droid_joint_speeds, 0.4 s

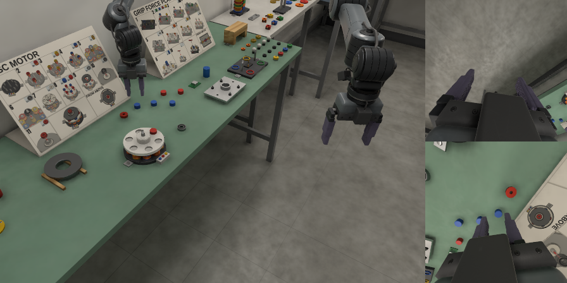R joints -39 27 18 96 -52 -48 40, 154 -450 85, 0 0 -100, 10 -100 0, 38. L joints 25 -4 -8 69 3 -94 6, 570 169 228, 0 0 -100, 0 -100 0, 94. Torso joints 693. Base. Camera 1244 -185 788, -76 2 -65, 0 100 3

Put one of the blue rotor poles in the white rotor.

[0.02, 0.02, -0.14, -0.26, 0.31, 0.16, -0.30, 0.60, 0.00, 0.00, 0.00, 0.00, 0.00, 0.00, 0.00, 0.00, 0.000, 0.000, 0.000, 0.000]
